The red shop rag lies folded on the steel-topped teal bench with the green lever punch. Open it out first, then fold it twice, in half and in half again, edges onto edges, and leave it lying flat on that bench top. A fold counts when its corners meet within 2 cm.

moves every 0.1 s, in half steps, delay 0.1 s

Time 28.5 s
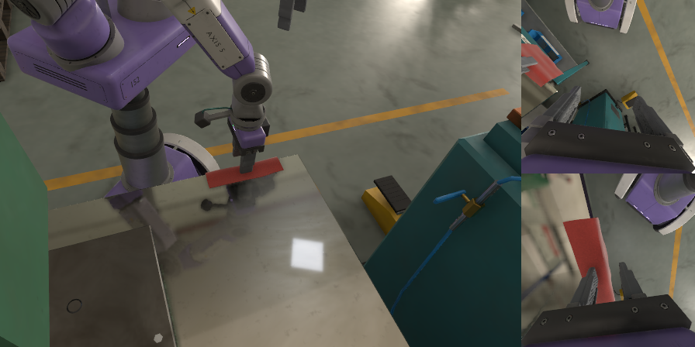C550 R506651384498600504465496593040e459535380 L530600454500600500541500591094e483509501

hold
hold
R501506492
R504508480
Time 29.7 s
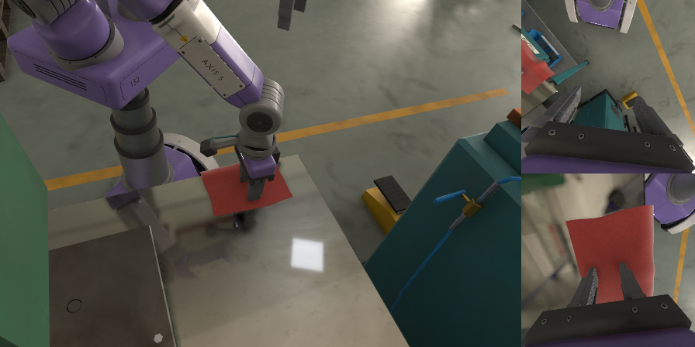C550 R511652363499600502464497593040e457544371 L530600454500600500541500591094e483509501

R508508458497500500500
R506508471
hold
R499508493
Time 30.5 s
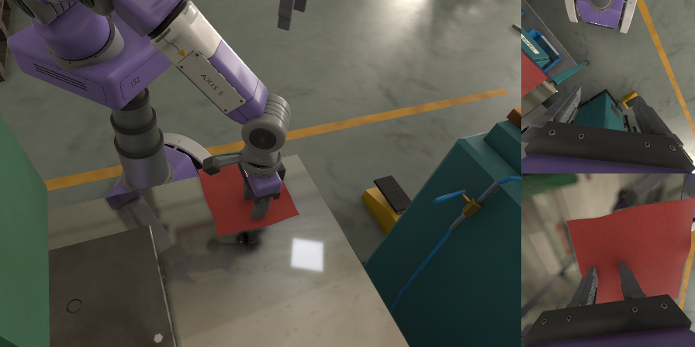C550 R513652355500600500464500593040e457546370 L530600454500600500541500591094e483509501

R495478512486500491500
R490470528474500483512
R484470551470500478500
R480474562470498478508e508422594
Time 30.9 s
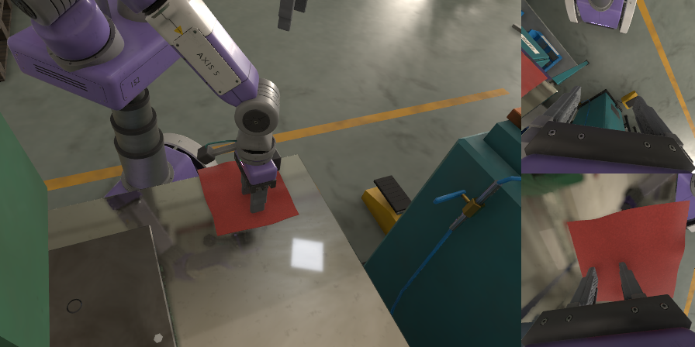C550 R511647359508599487465515592040e456532380 L530600454500600500541500591094e483509501

R482480553478498484500e510446584
R486490536488500489500e511468565
R488496526491500492500e513480558
R490496525491500492500e519484571
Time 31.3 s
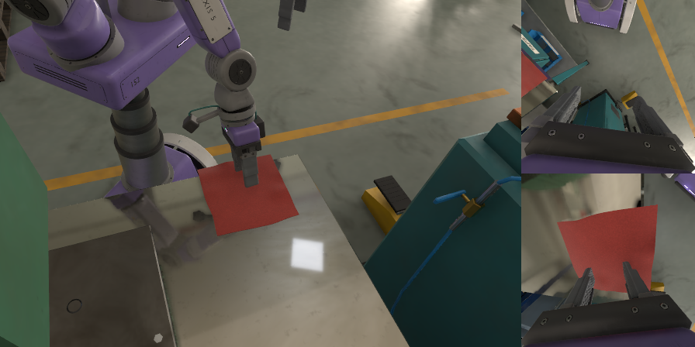C550 R508643370521594473467533588048e459524396 L530600454500600500541500591094e483509501

R491496526489500494500e523488581
R490496528489500494496e515490569
R482498534485498492500e497492518
R480500544480498486500
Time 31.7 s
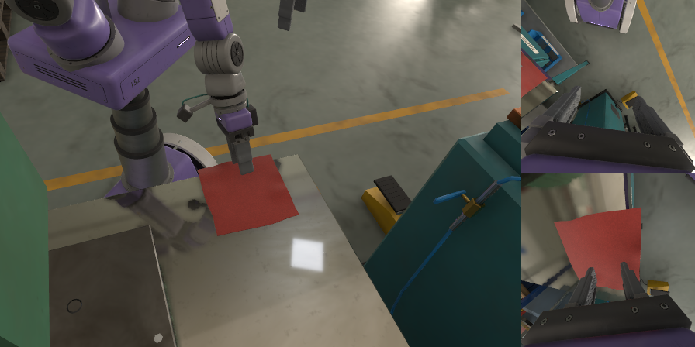C550 R505643375525591466467541585044e461521408 L531600454500600500541500591094e482509501

R486500547476496481500
R487508549472494480500
R487516546470494478500
R489522536470494478500
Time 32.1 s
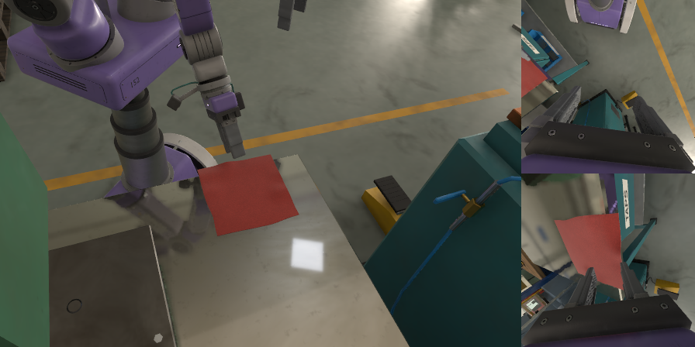C550 R501644386538578450471561574044e466526409 L530600454500600500541500591094e483509501

R493522522473494481500
R496514511484496490500
hold
hold
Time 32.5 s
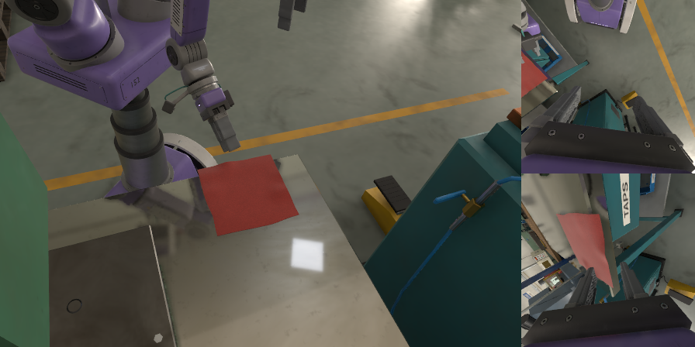C550 R500647390547565441476574563044e474535415 L531600454500600500541500591094e482509501

R500508500486498491500
R500516500474494483500e546572550
R503520497467494484500
R504516489466498485500
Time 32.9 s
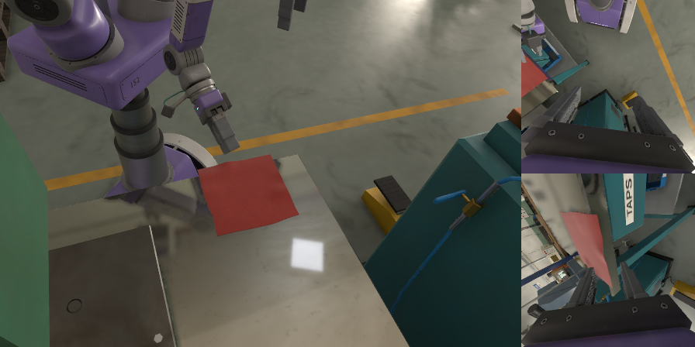C550 R500650390554553435481583552044e482547423 L531600454500600500541500591094e483509501

R505512482466500485500
R509508476468500488500
R509504476481500493500
R507500478493500498476
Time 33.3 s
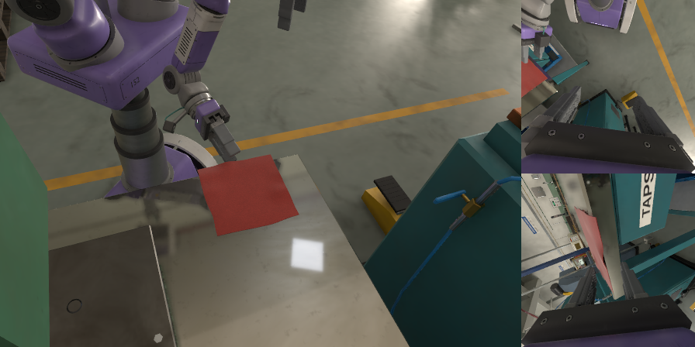C550 R502652386558531425489595530044e487562430 L531600454500600500541500591094e483509501

R507492481
R505486488500500500460
R500492494500500500460
R500502500500500500473
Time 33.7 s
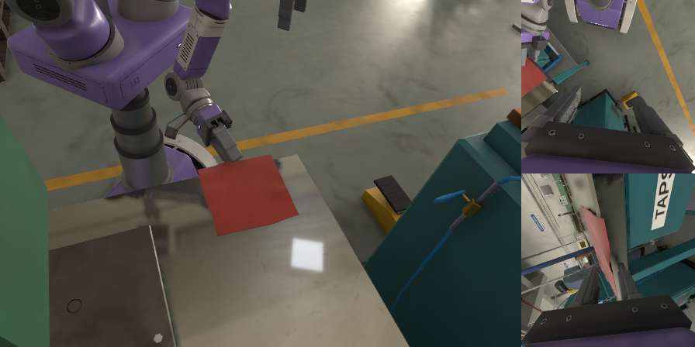C550 R503650382558530424489595529020e486560428 L530600454500600500541500591094e483509501

hold
hold
R500502500
hold
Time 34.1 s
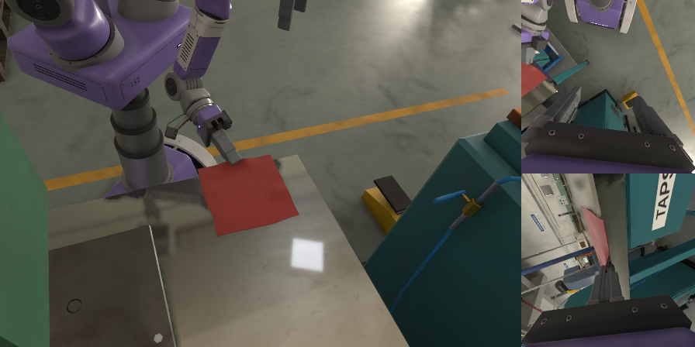C550 R503651383558530424489595529002e486560428 L530600454500600500541500591094e483509501

hold
hold
R500486500511500504500
R502472499522500510500
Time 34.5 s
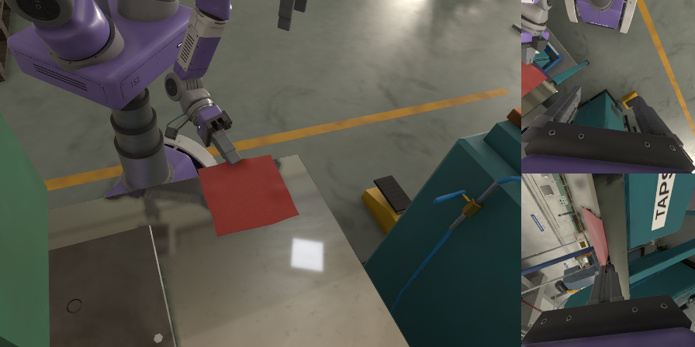C550 R503650383558533425488594532002e486558427 L531600454500600500541500591094e483509501

R503466495529500512500
R502466490532500512500
R504466486532500512500
R507468483532500512500
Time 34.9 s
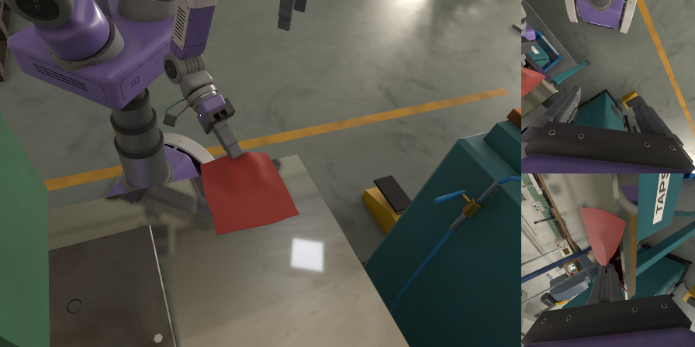C550 R504642381554553435481583552002e475536415 L531600454500600500541500591094e483509501

R507470481533500514500
R507472478533500514500
R509476474532500512500
R512478471532500512500
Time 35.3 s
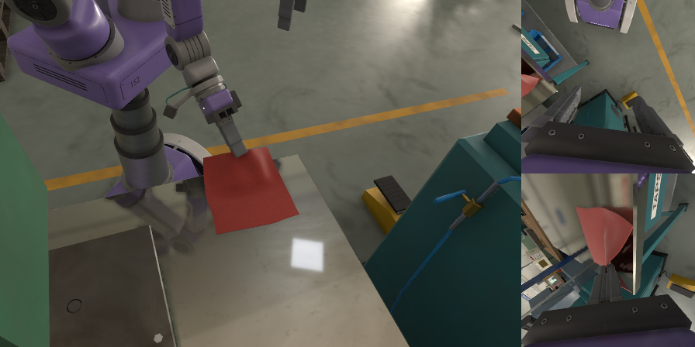C550 R505636376548572450474566570002e459521403 L530600454500600500541500591094e483509501

R512480471532500512500e448468477
R512484471533500514500
R513490470533500514500
R514492467532500512500
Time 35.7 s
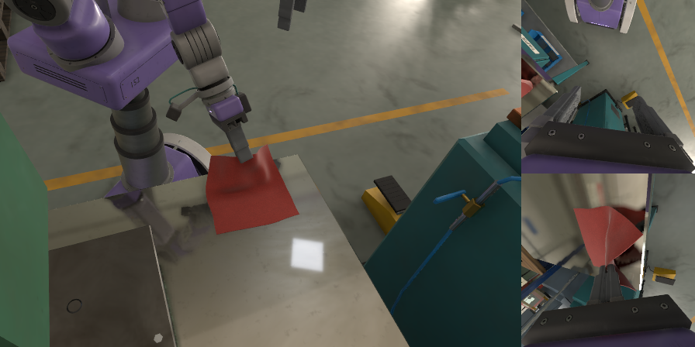C550 R508632369540586470469544584002e451516400 L530600454500600500541500591094e483509501

R514496467532500512500
R514498467533500511500
R514504467533500511500
R512508465532500512500e530538468
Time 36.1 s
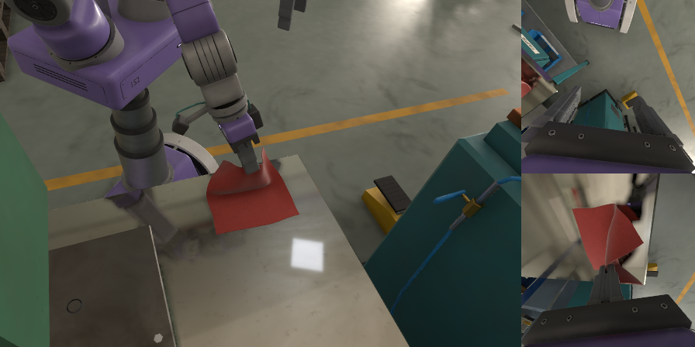C550 R512632360532595495466517592002e456520400 L530600454500600500541500591094e482509501

R514512467532500512500
R512516468532500512500
R510520472532500512500
R510522472533500511500
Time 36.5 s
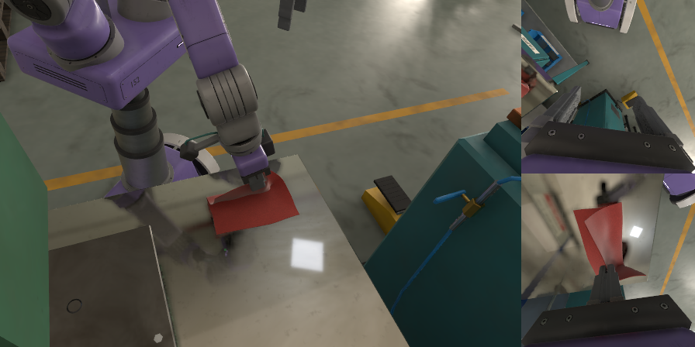C550 R514635354524596515465494594002e463531390 L531600454500600500541500591094e483509501

R510524475533500511500
R509528476532500512500
R508530479532500512500
R507532483532500512500
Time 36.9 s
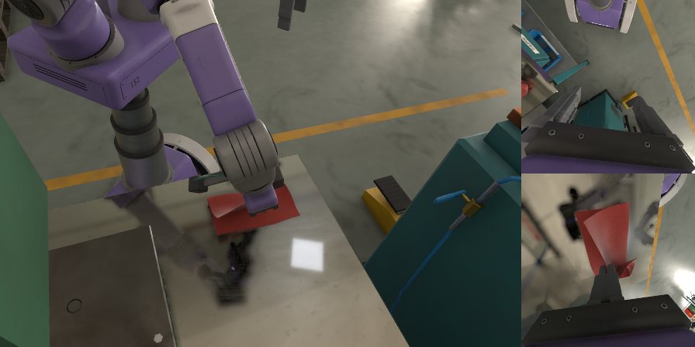C550 R516641349515591538467469589002e468551379 L531600454500600500541500591094e483509501

R505532488530500511500
R506530489529500509500
R503520495521500506500
hold
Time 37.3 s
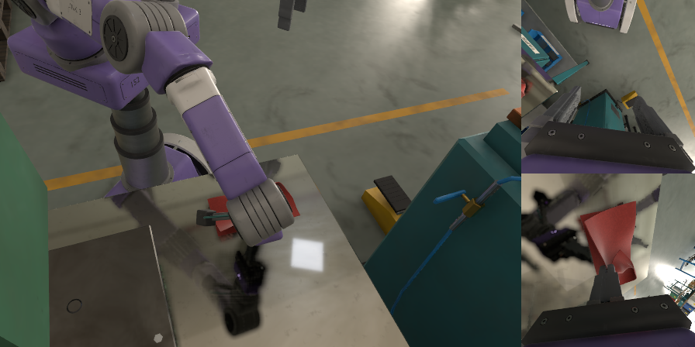C550 R516648346508583556470449581002e466575369 L531600454500600500541500591094e482509501

hold
R501498502500500500500
hold
hold
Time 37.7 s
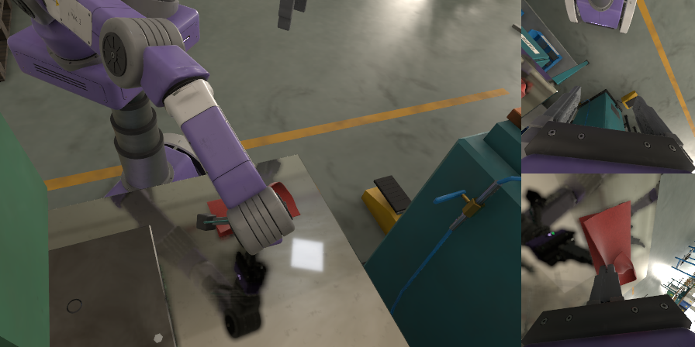C550 R517647347508582556470448580002e466576369 L531600454500600500541500591094e483509501

hold
R500500500500500500514
R502502499
R502502496
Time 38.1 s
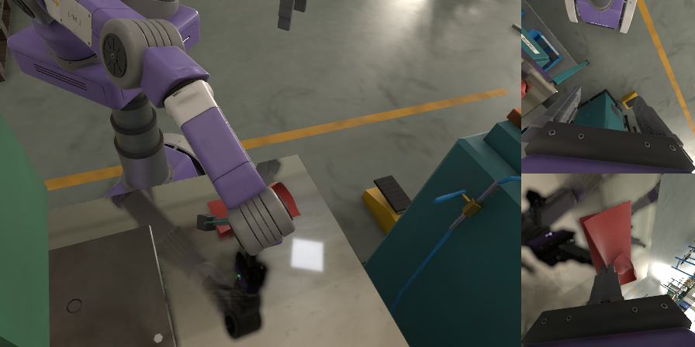C550 R517648346508582556470449580006e466577368 L530600454500600500541500591094e483509501

R502500493499498498500
R504496489496498498500
R508488479488500495500
R513480473481500493509
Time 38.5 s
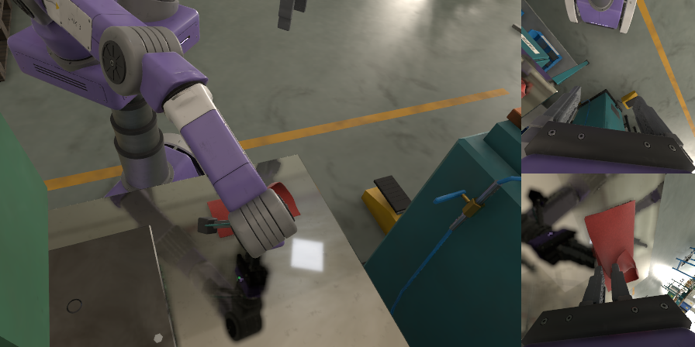C550 R518647344510585552469453582016e466576368 L531600454500600500541500591094e483509501

R513466473474500491500
R509458476470504489505
R504460489478516496500
R498472501490528506505
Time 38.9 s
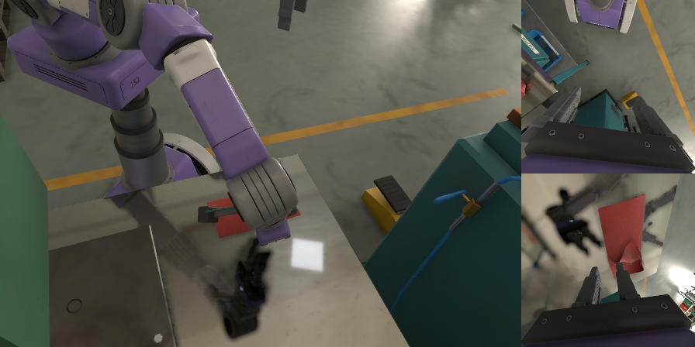C550 R520639339517592535471471591030e467558374 L530600454500600500541500591094e483509501

R497480508495534510500
R496484514495536510505
R495488518496536511500
R494492521496536511505
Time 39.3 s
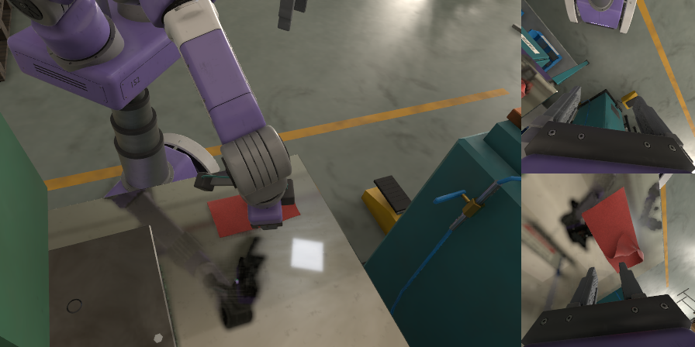C550 R519635342518595527499473596040e469548381 L530600454500600500541500591094e483509501

R494496521495536510500e502464533
R493500522495534510505
R493502522498534510500
R494506521496536511505
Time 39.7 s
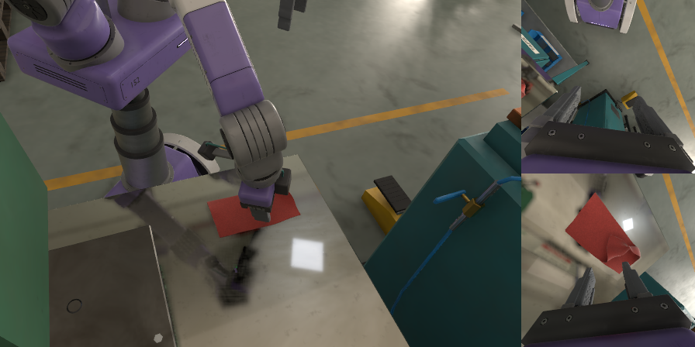C550 R517635347517596520526476593050e470542389 L530600454500600500541500591094e483509501

R494510521496536511500
R493512519495534510505
R493514517495534510500
R493518517496536511505
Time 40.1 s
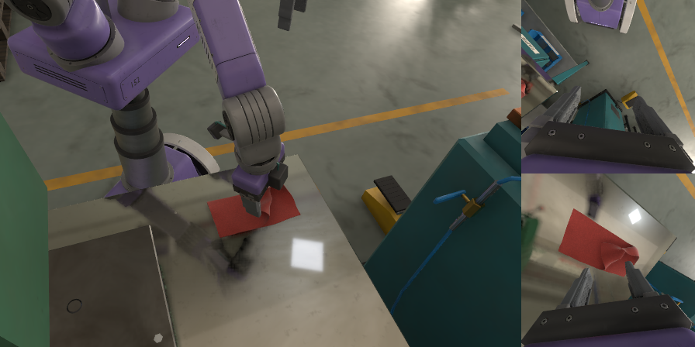C550 R516637351514598512552482583060e473540397 L530600454500600500541500591094e482509501

R495520515496536511500
R495522512495536510505
R495524510495534510500
R495524507497534508500e525528531
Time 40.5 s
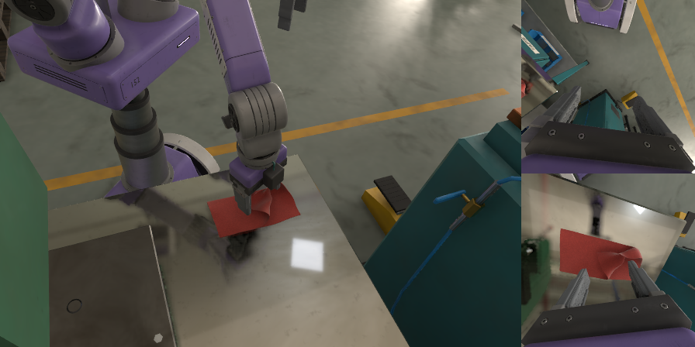C550 R515643354508600505576490564070e477543404 L530600454500600500541500591094e482509501

R497520503497536508500
R498518501496534511500
R497514500497528508500e526544536
R496510498497522505500e532562552
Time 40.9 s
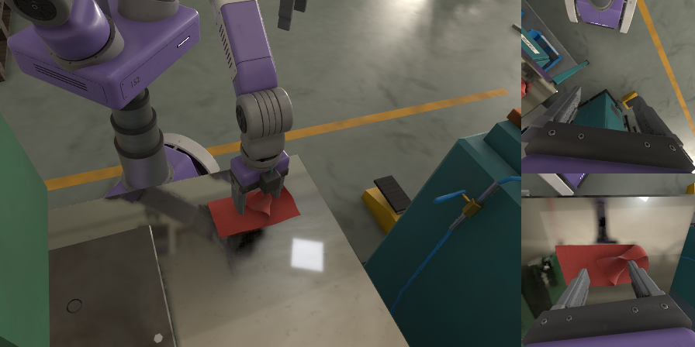C550 R514646354503600502589496546070e482550411 L530600454500600500541500591094e483509501

R495506497498518507500e536592559
R499504498498516504500e534624560
R505502503e520596541
hold
